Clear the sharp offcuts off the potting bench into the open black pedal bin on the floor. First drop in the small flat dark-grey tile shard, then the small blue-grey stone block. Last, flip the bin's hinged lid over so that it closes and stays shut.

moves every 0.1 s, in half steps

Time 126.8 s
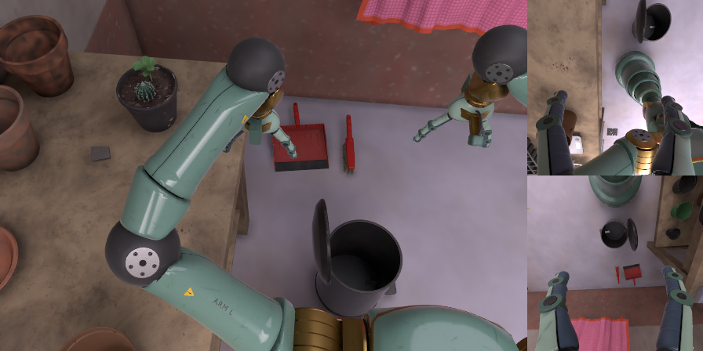C560 R573637343500600500401500511083t500451596i500549597e621624314 L501637339500600500599500489083t500550596i500451597e468625295

R503498497 L501498496
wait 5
R501500496
hold
hold
L500500500t500499500i500501500
L487510508504498501500t500491499i500511497
L466520518510496501500t500488496i500512496e481530506
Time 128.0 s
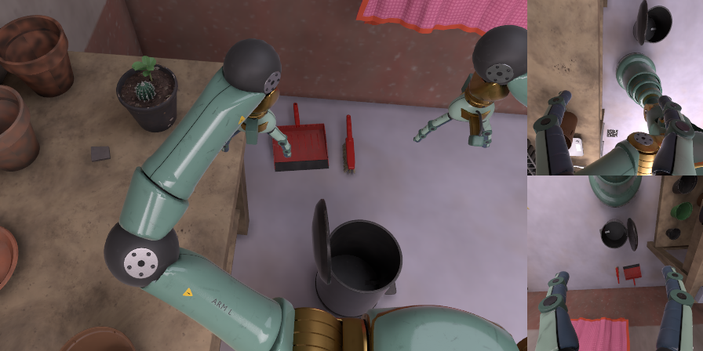C560 R573637343500600500401500511083t500451596i500549597e621624314 L499639341500600502600501490075t500544596i500458596e467626295

L443534529515496501500t500489494i500512493e470552508
L427544538516494502500t500491491i500511490e466564507
L420546542518492502500i500504495
L420548542519492500500t500496495i500504496
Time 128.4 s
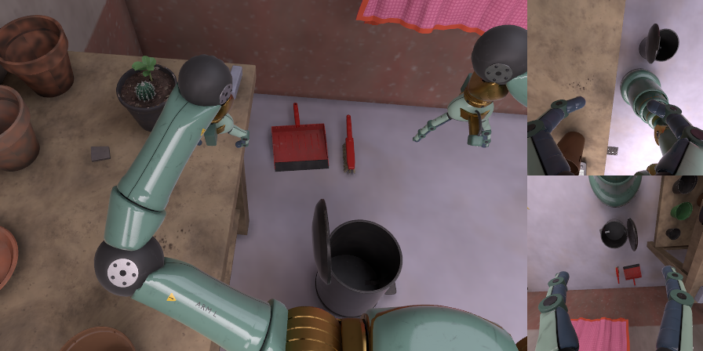C560 R573637344500600500401500511083t500450596i500549597e621624314 L483649350499599515600502495052t500533587i500469588e460638296

L422548542519492500500t500497497i500501499
L419548544518492502500t500494502i500510498
L419548544518492502500t500500501i500501499
L422548542520492503500t500498500i500503499
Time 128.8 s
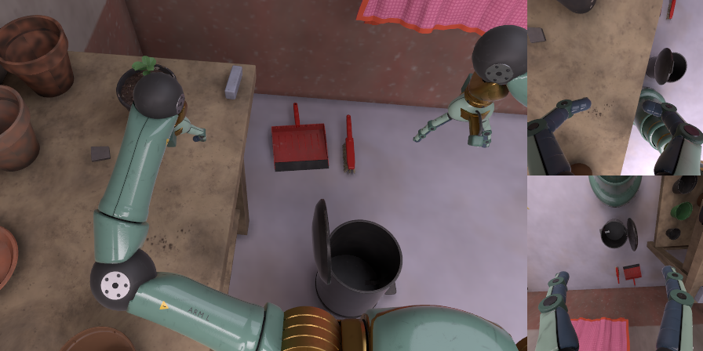C560 R573637344500600500401500511083t500450596i500549597e621624314 L464660360497596528600503502044t500529587i500474586e456648294

L422546542520492503500t500492498i500512496
L420546542518492502500t500499498i500500499
L420548542518492502500t500503498i500495500
L422548542521492501500
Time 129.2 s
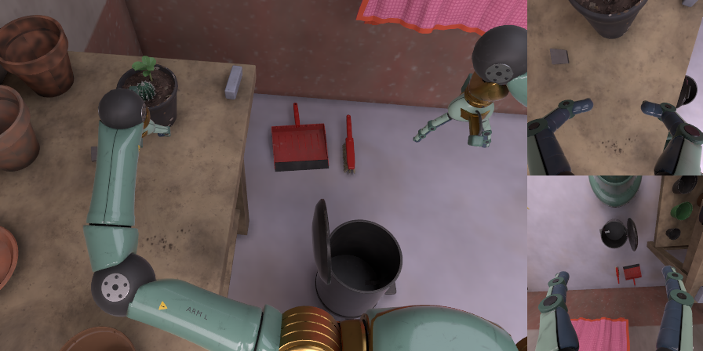C560 R573637344500600500401500511083t500450596i500549597e621624314 L446671370493591541600504508042t500528585i500475585e454653293

L422550541521492501500
L423552539520490503500
L424556537520490503500
L427560534521488501500
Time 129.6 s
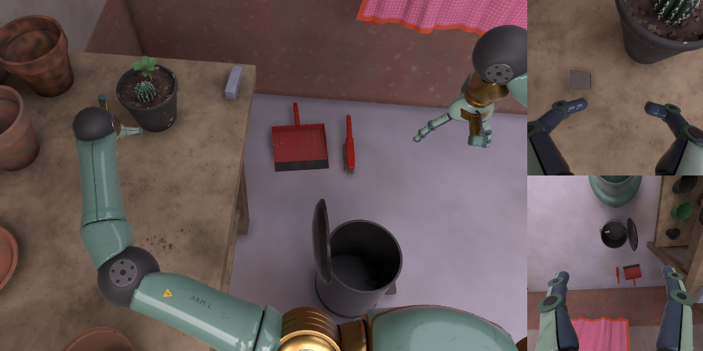C560 R573637343500600500401500511083t500450596i500549597e621624314 L430681378490585552599503515047t500530584i500472585e455656296

L431566529523486502500
L434568524525486502500
L448558516522486503500
L463546508516488503500
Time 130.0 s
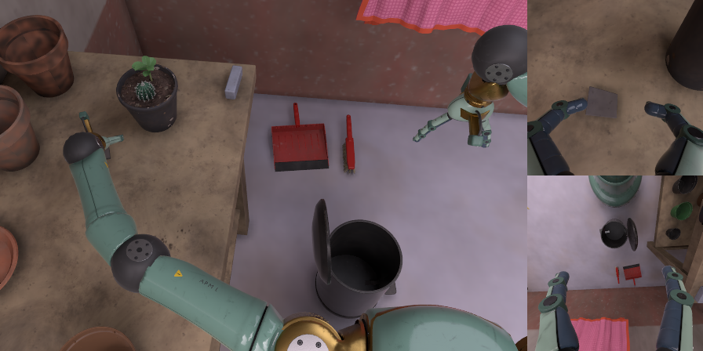C560 R573637344500600500401500511083t500450596i500549597e621624314 L415697385481574565596501527047t500530584i500472585e457660303

L476534502512492502500
L487522500508494501500
L497510497
hold
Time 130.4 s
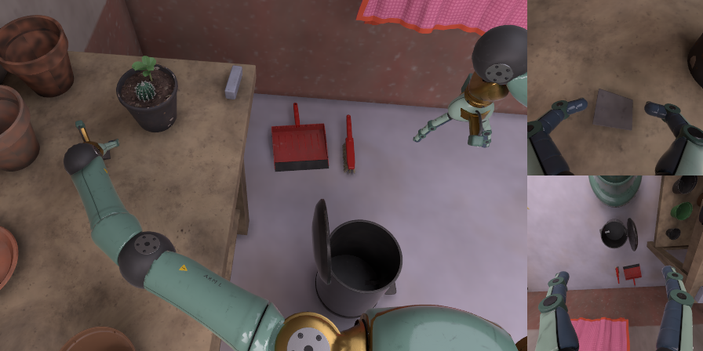C560 R573637343500600500401500511083t500450596i500549597e621624314 L411702385479571567595500530047t500530584i500472585e459664306

hold
L503496497
hold
L504500495
L502504494500504500500
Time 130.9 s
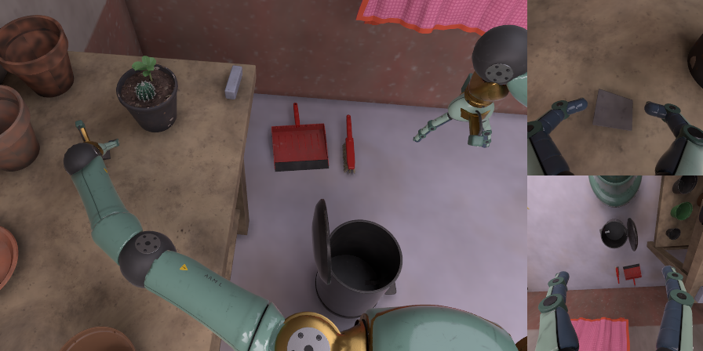C560 R573637344500600500401500511083t500450596i500549597e621624314 L411702385479571567595500530047t500530584i500472585e459664306

L502506494501506503500
L501506496501504503500
L502508494
L505508498
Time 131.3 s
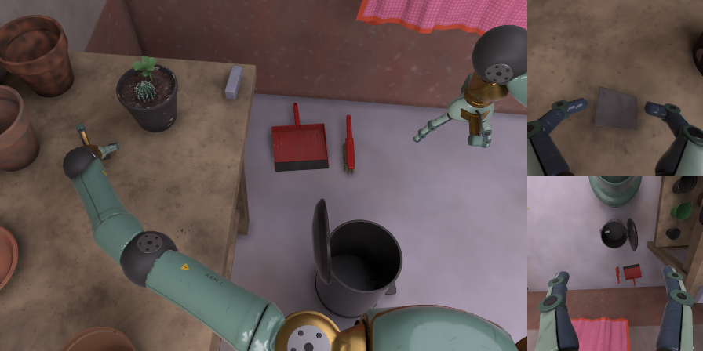C560 R573637344500600500401500511083t500450596i500549597e621624314 L411704385480570568596501527047t500530584i500472585e459665306

L503508497
L504508495
L504508495
L503508497
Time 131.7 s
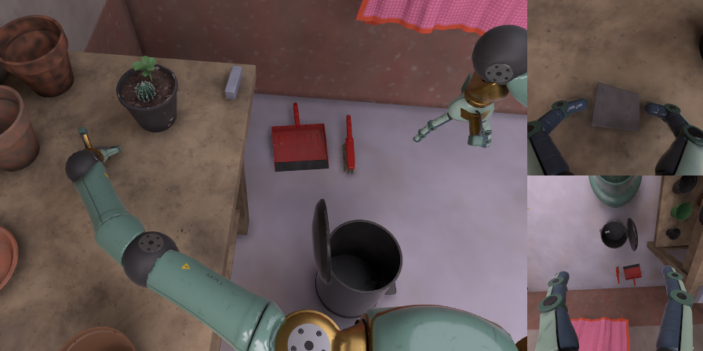C560 R573637343500600500401500511083t500450596i500549597e621624314 L411707385480570568596501527047t500530584i500472585e459666307

L503508497
L504508495
L503496497
L503496497i500499501
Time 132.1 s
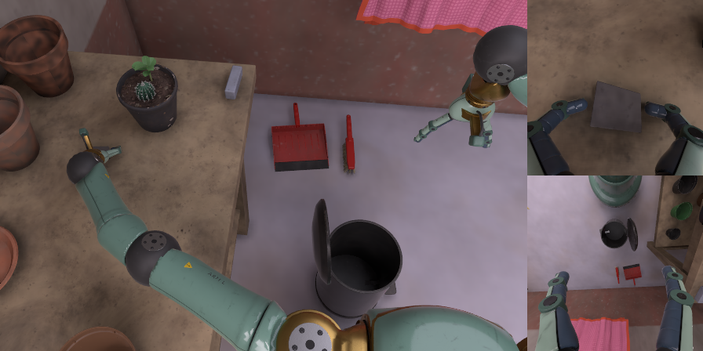C560 R573637343500600500401500511083t500450596i500549597e621624314 L411708385480570568596501527047t500530584i500472585e460667308

hold
hold
hold
hold
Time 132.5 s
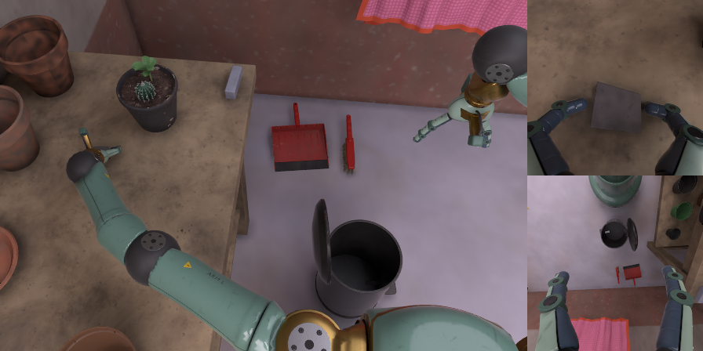C560 R573637343500600500401500511083t500450596i500549597e621624314 L411708385480570568596501527047t500530584i500472586e460667308

Lt500492500i500504499
L504498495
L504500495i500504499
Li500505500
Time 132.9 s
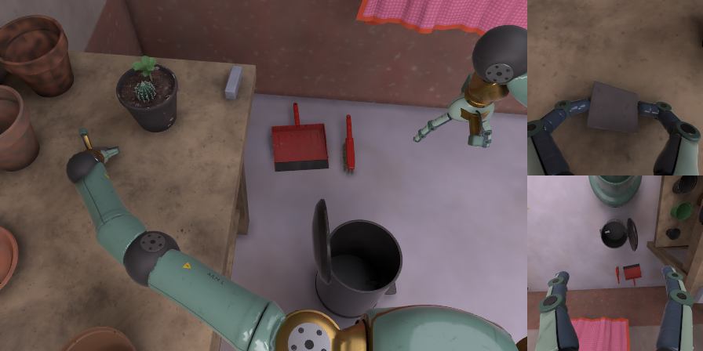C560 R573637343500600500401500511083t500450596i500549597e621624314 L411708385480570568596501527038t500524584i500475585e460667307

L503500497t500502500i500502500
Lt500500499i500506499
Lt500498499i500506498
L505500498t500496499i500507498
hold
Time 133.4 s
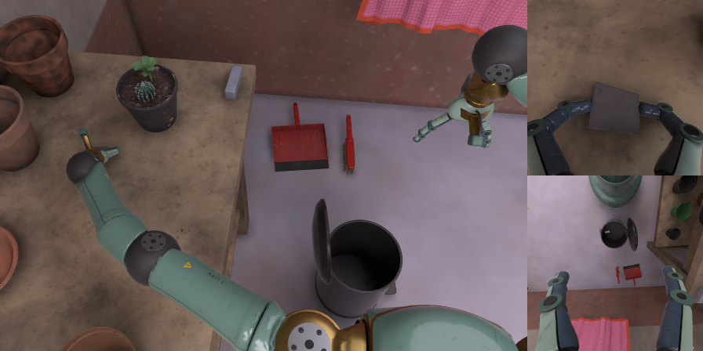C560 R573637344500600500401500511083t500450596i500549597e621624314 L411708385480570568596501527036t500524583i500477584e460667308

L504500495t500496500
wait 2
L503502497
hold
L503500497
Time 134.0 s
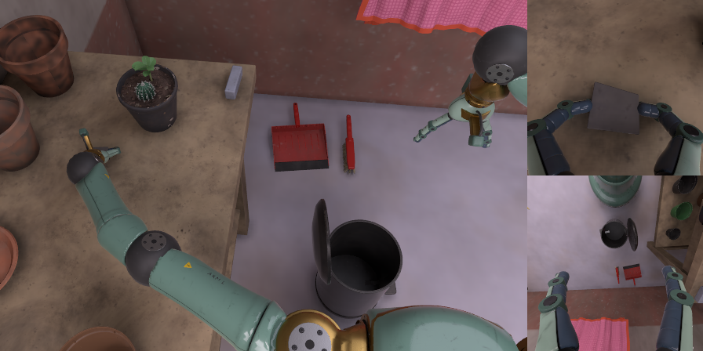C560 R573637343500600500401500511083t500450596i500549597e621624314 L411708385480570568596501528036t500523583i500477584e460667308

hold
hold
L503490497
L503484497498502499500
L503472497t500497500
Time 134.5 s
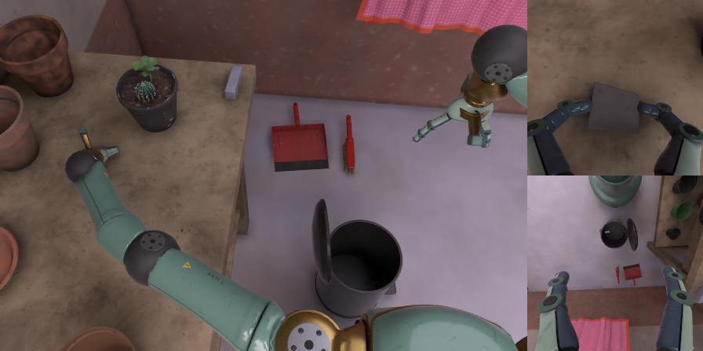C560 R573637344500600500401500511083t500450596i500549597e621624314 L411707385481571568596501527036t500523584i500477584e460667308

L506464496t500498500i500504500
L506460496
L504462495
L503476497
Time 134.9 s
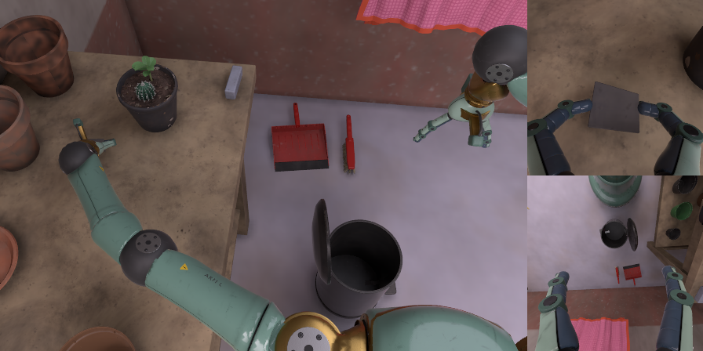C560 R573637343500600500401500511083t500450596i500549597e621624314 L411699385481571568596500527036t500524584i500477585e459663306

hold
hold
hold
L504496495
hold
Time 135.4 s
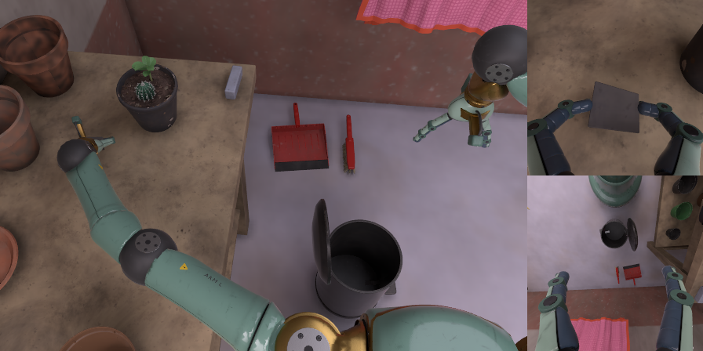C560 R573637344500600500401500511083t500450596i500549597e621624314 L411698385481571568596501527036t500524584i500477585e459663306

L504484495
L505462493
L505436491500502500500
L508410490
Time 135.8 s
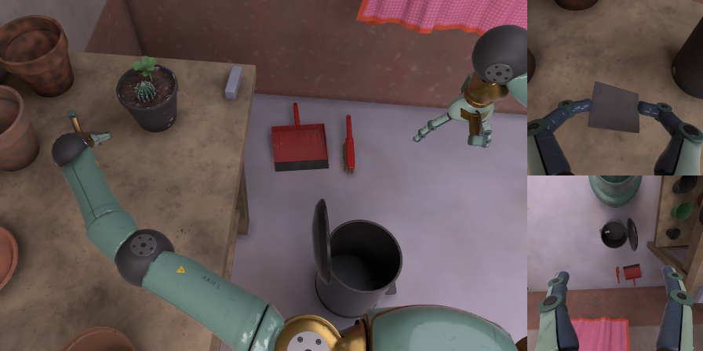C560 R573637343500600500401500511083t500450596i500549597e621624314 L411691385481571568597501526036t500524584i500477585e459660305

L513394488500502500500
L517390487500504500500
L533398490502504501500
L555408494502504501500
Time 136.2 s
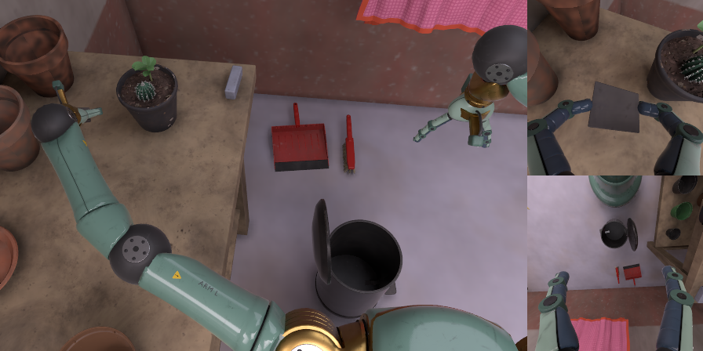C560 R573637344500600500401500511083t500450596i500549597e621624314 L415668383483571569597500524036t500524584i500477585e459652303

L576428495500506500500
L594456499
L605482503500504500500
L608502506500504500500e493504483
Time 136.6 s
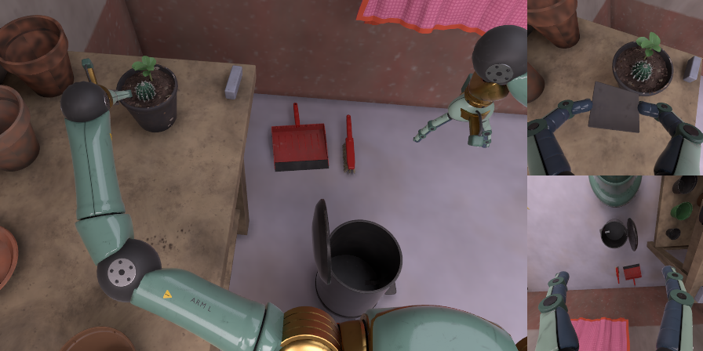C560 R573637343500600500401500511083t500450596i500549597e621624314 L434658383485571569598501520036t500524584i500477585e456651297

L608516506500504500500
L608522506500504500500
L607524508500504500500
L607522508501504498500
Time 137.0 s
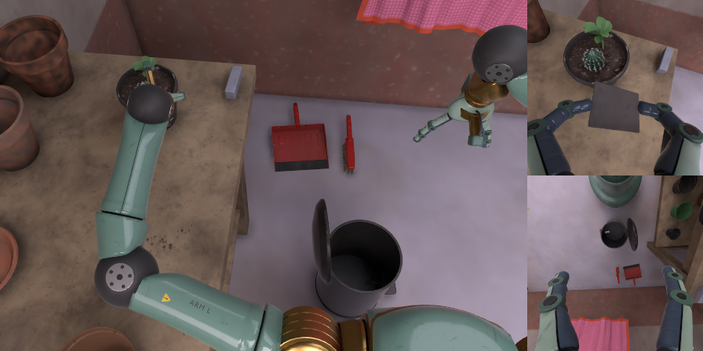C560 R573637343500600500401500511083t500450596i500549597e621624314 L457663386487571569598501518036t500524584i500477585e455652296

L607522508501504498500
L606522505500504500500e517480529
L606524505e522474533
L606524507500504500500e527474539
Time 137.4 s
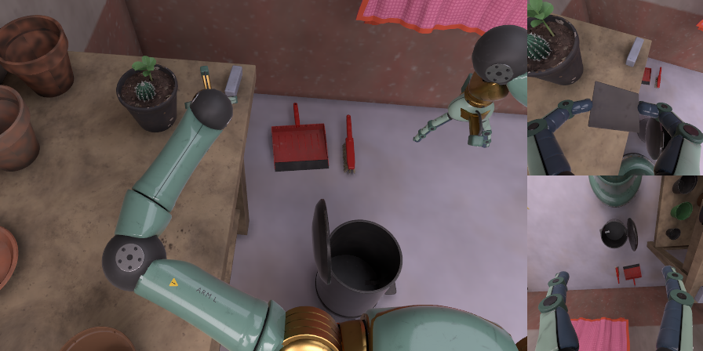C560 R573637343500600500401500511083t500450596i500549597e621624314 L481668388488571570599501515036t500524584i500477585e459648301

L604528505e532476543
L601534502500504500500e535482546
L597542500e539484547
L594550497501504498500
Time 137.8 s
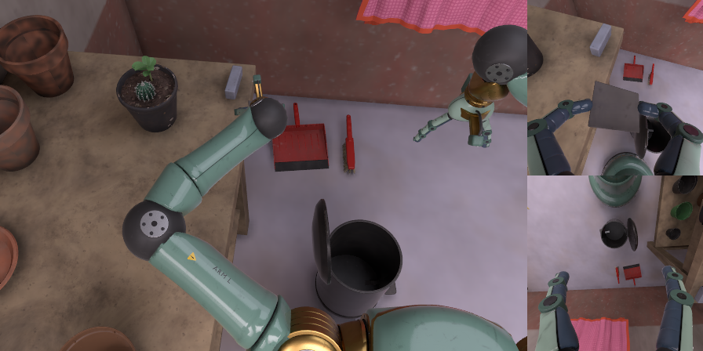C560 R573637344500600500401500511083t500450596i500549597e621624314 L500675389490571570599501513036t500524584i500477585e466644311

L592558492501504498500
L584566489500504500500
L577572487
L572576483500502500500
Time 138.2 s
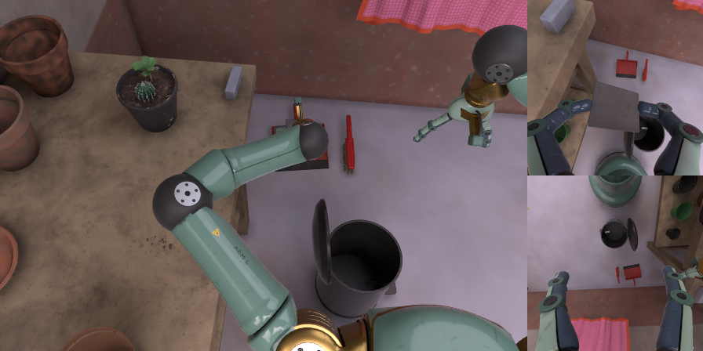C560 R573637344500600500401500511083t500450596i500549597e621624314 L521691388492571570599501510036t500524584i500477585e475645322

L566580481500504500500e548522544
L560586479
L559586478500504500500
L559586478
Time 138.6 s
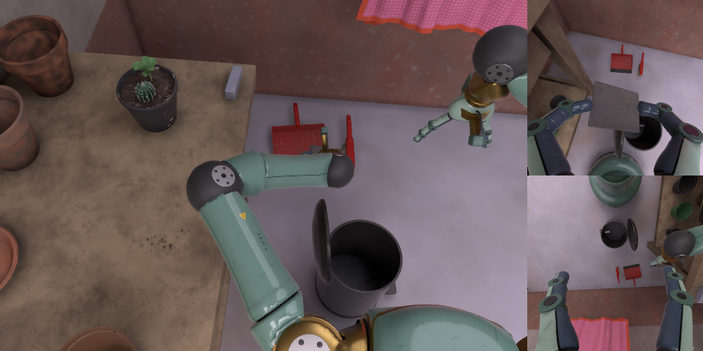C560 R573637344500600500401500511083t500450596i500549597e621624314 L535710384494571570600501507036t500524584i500477585e485653331

L557588477500502500500
L557588477501504498500
L557586477e564558524
L557586477502504501500
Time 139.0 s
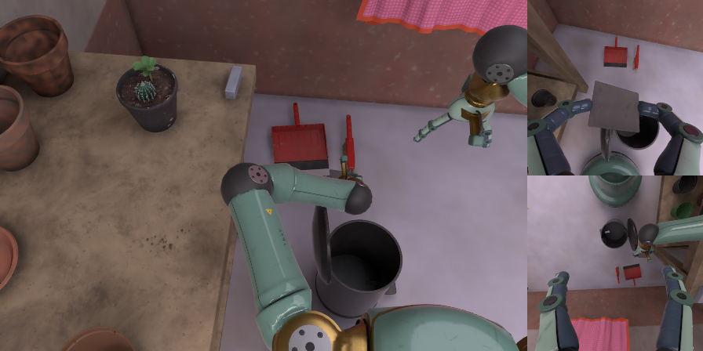C560 R573637344500600500401500511083t500450596i500549597e621624314 L548730380496571571600500505036t500524584i500477585e498665337

L557588477
L557588477500504500500
L557586477
L557586477500504500500
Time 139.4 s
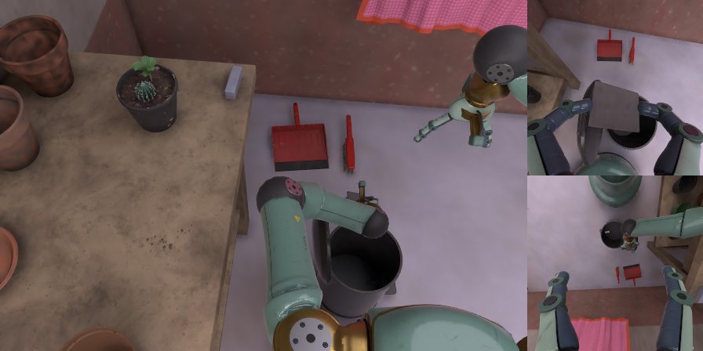C560 R573637343500600500401500511083t500450596i500549597e621624314 L561750376498571571600500503036t500524584i500477585e512681338

L557588477
L557588477500502500500e576568470
L557586477500504500500
L556586479
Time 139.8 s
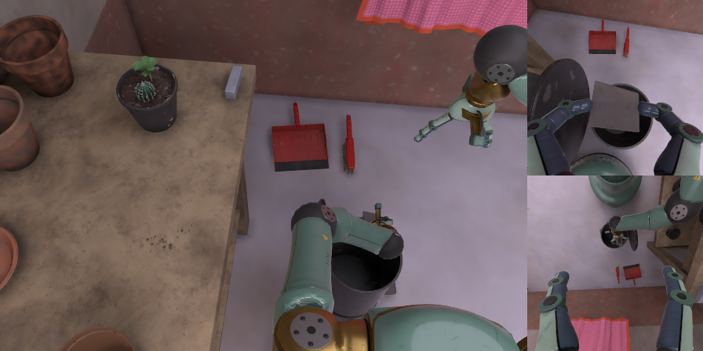C560 R573637343500600500401500511083t500450596i500549597e621624314 L572767372499571571600500501036t500524584i500477585e528696332

L549578481500504500500
L538560483t500497499
L527544488t500496499i500506499
L517530493t500497499i500504499
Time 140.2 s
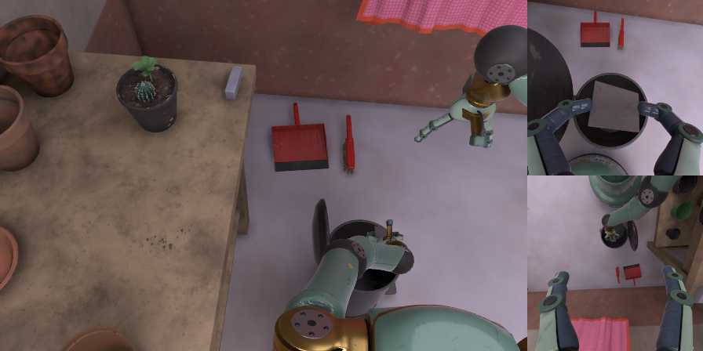C560 R574637343500600500401500511083t500450596i500549597e621624314 L583784368501571571600500498036t500524584i500477585e542708319

L508514494
hold
L498498499
hold
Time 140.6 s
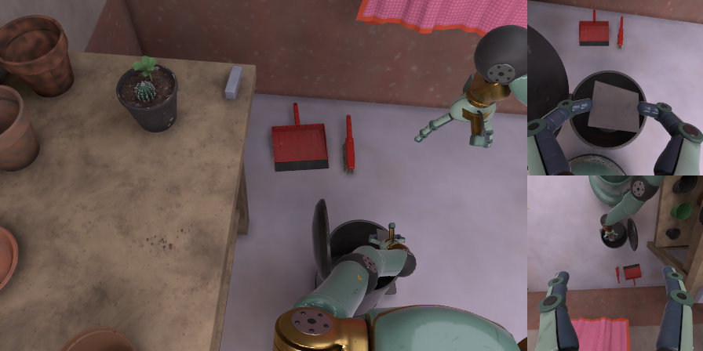C560 R574637343500600500401500511083t500450596i500549597e621624314 L584786368501571571600501498036t500524584i500477585e546711314

hold
hold
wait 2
R499506497 L497504497e501506498
R498516499e501518504 L497514497e500518500
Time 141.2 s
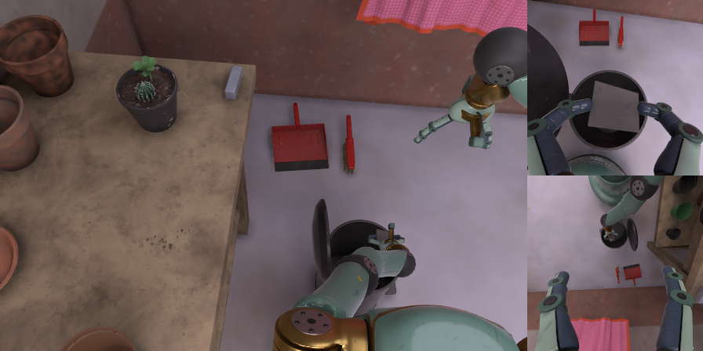C560 R574639343500600500401500511083t500450596i500549597e621625315 L584788367501571571600501498036t500524584i500477585e546711314

R498526499e500530506 L499526497e498530506
R498536499e499540508 L499536497e495538509
R499544497e503546510 L499544497e499546504
R499552497e507550511 L498550499e510552489
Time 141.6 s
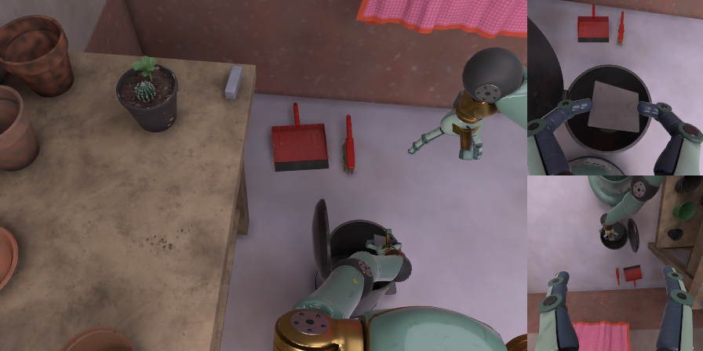C560 R574648344500600500401500511083t500450596i500549597e622633316 L584797367501571571600501498036t500524584i500477585e546719315

R499548497500500500500e505546510 L499546497e505548498
R499544497e503544510 L499542497e497544508
R499540497e501544509 L498540499e493542513
R499540497e501544509 L499538497e492542516
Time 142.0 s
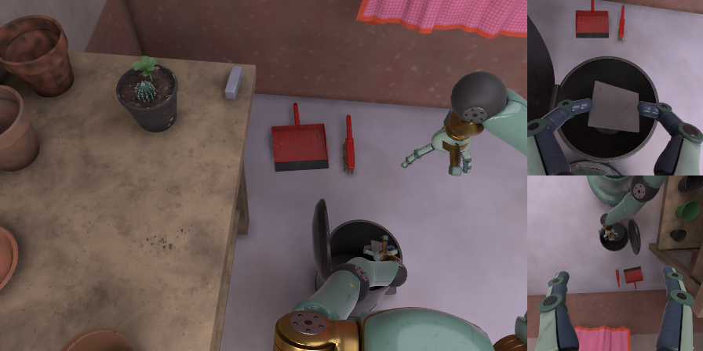C560 R574658344500600500401500511083t500450596i500549597e623643318 L584807367501571571600501498036t500524584i500477585e546730315

R499540497e501544509 L498538499e493540514
R498540499e500544511 L499540497e495542513
R499540497e500544511 L499540497e495540515
R499540497e501544509 L498538499e494540517
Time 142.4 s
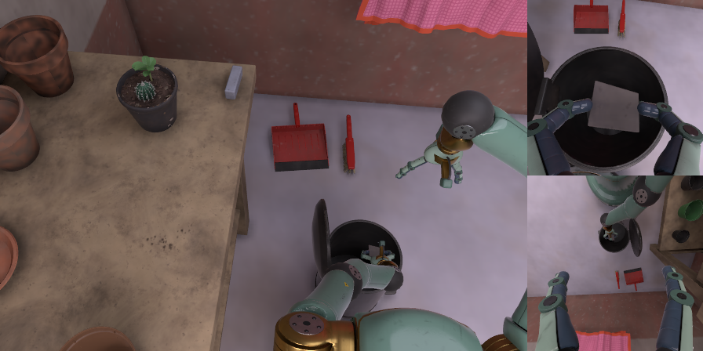C560 R574666344500600500401500511083t500450596i500549597e623652319 L584816367501571571600500498036t500524584i500477585e544739319

R499544497e502546511 L498540499e495542513
R497544497e502546511 L498542499e499544510
R497542497e502544511 L499540497e498542512
R499538497e500542511 L498536499e497538516
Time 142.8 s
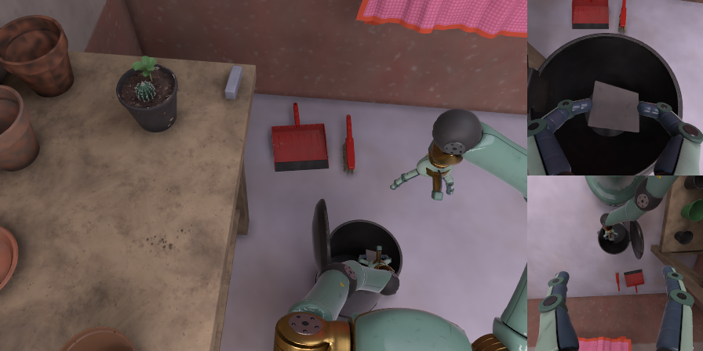C560 R574676344500600500401500511083t500450596i500549597e624662321 L584825367501571571600501498036t500524584i500477585e543748322

R499536497e501542509 L498536499e496538518
R499536496e501542509 L498536499e494540517
R498532495e499540508 L500530500e493536521
R498524495e497534508 L500520500e492528523
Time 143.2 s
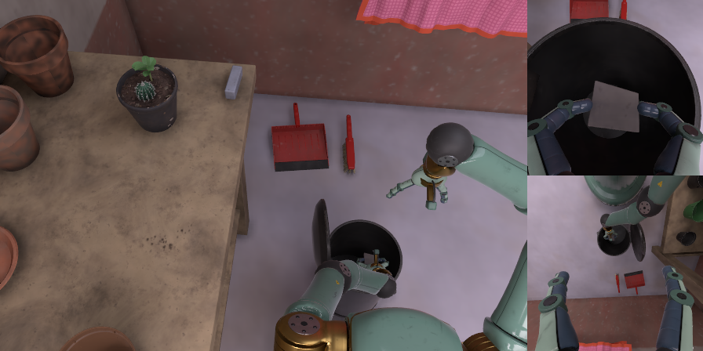C560 R573685344500600500401500511083t500450596i500549597e625670322 L584834367501571571600501498036t500524584i500477585e542756327

R498512495e498520506 L498510499e495516513
Le499506502
hold
hold
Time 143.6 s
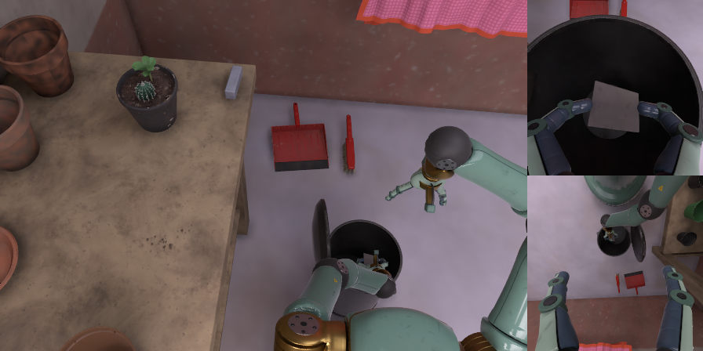C560 R573686343500600500401500511083t500450596i500549597e624673323 L584835368501571571600501498036t500524584i500477585e541758329

hold
hold
Lt500498500i500504499
Lt500502505i500499505
Lt500511511i500488511
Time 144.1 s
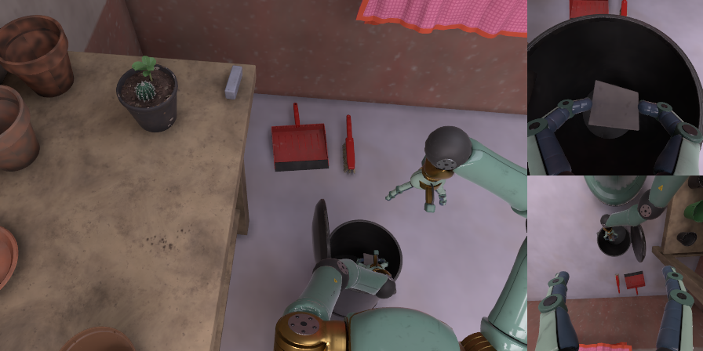C560 R573686343500600500401500511083t500450596i500549597e625673323 L584835367501571571600501498039t500525587i500475588e541758329

Lt500520512i500482512
Lt500522507i500479507
Lt500513502i500486502
Lt500507499i500492500
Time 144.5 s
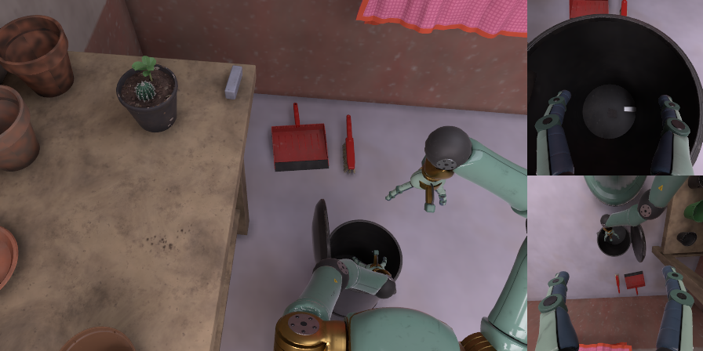C560 R573686343500600500401500511083t500450596i500549597e625673323 L584835367501571571600501498083t500547597i500454597e541758329

hold
Li500499500
R499496497 L500494500
R499482496e499486497 L500482500502500501500e503486497
R498466495503500499500e498470493 L499464502e503470492
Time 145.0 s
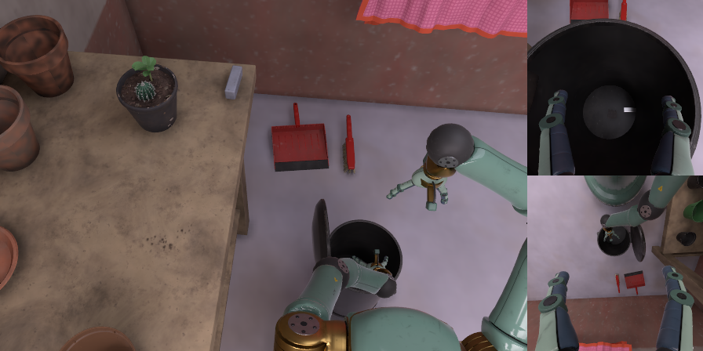C560 R574683343500600500401500511083t500450596i500549597e624671322 L584832368501570571600501498083t500550596i500451597e541757329

R498454495e494460494 L498450499e498458493
R499450497e492458493 L499448497501500498500e496456494
R500456500e496462494 L499456497e500460489
R500464500e497466497 L499462497e504464482
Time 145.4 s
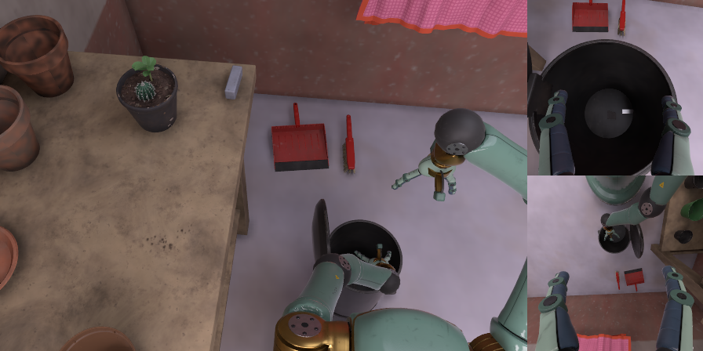C560 R573673343500600501401500511083t500450596i500549597e623662320 L584822368501570571600500498083t500550596i500451597e541747328

R500474500e501470498 L499474497e512472472
R497490501497500501500e502484501 L499490497e510488476
Re501500504 Le506498489
R500500500500500500500
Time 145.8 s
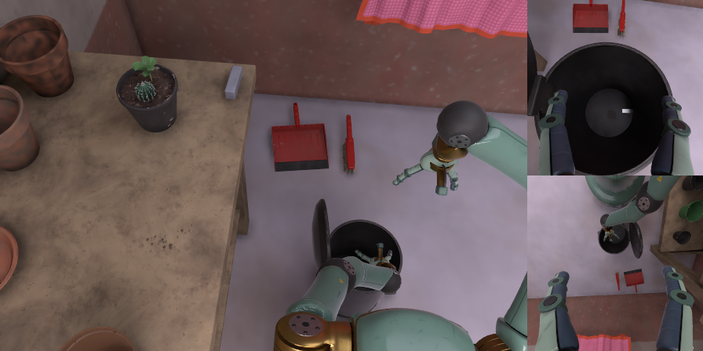C560 R573671344500600500401500511083t500450596i500549597e623658320 L584820368501570571600500498083t500550596i500451597e542744324

L498496499500500500500
hold
L497492501t500495500i500507500
L491474507t500488500i500512500
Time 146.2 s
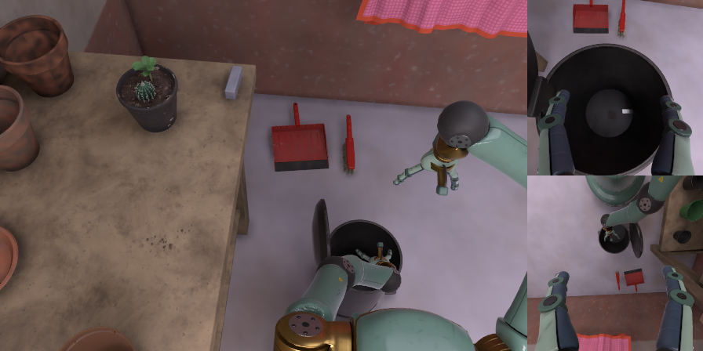C560 R574671343500600500401500511083t500450596i500549597e623658320 L584819368501570571600500498081t500547597i500455598e542743324

L483452517498500499500
R497498497 L474428527t500490499i500509499
L468408536t500493499i500503499
L465400539499500502500t500495500i500504500
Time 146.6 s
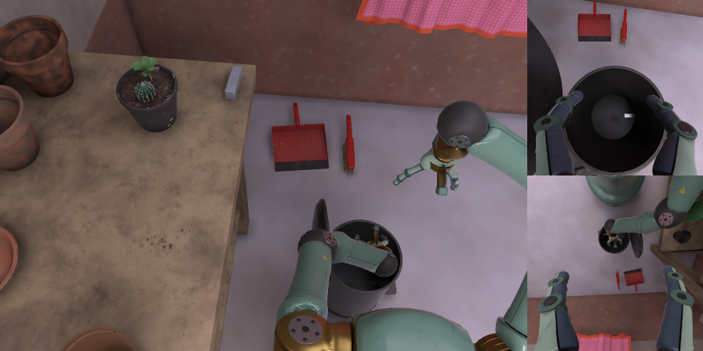C560 R573671343500600500401500511083t500450596i500549597e623658320 L578802375501571571600500498058t500534596i500465597e531733336

L465400539497500501500t500500501i500508500
L465400539t500486500i500531494
L465400539t500499500i500501500
L466402537
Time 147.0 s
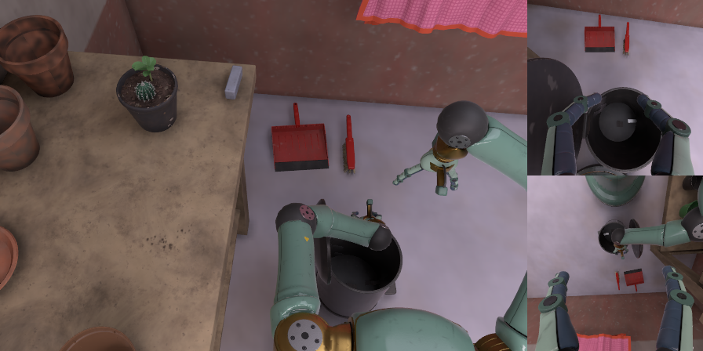C560 R573671343500600500401500511083t500450596i500549597e623658320 L571783382501572570600500498033t500526597i500483596e519717344

L466402537498500499500e455428514
L465402539e463428508
L467402539
L468402537499500502500
